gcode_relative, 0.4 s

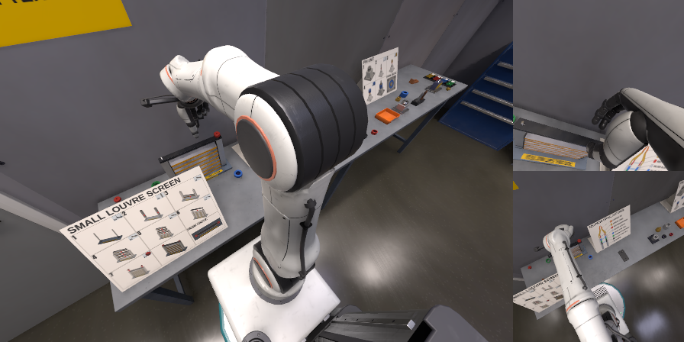R 636 -11 294, 0 0 -100, 96 -27 0, 38, tips 21 37 176, 34 96 178, 9 96 178, -14 57 94, -30 56 84. Base. Head -34 52. Camera 4 113 778, 51 -34 -79, -56 -83 0

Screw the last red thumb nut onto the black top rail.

G91 G1 X-0.6 Y1.2 Z0.2 A0.0 B0.0 C0.0 S38.5
M100 (base) -1.1 107.9 0.1
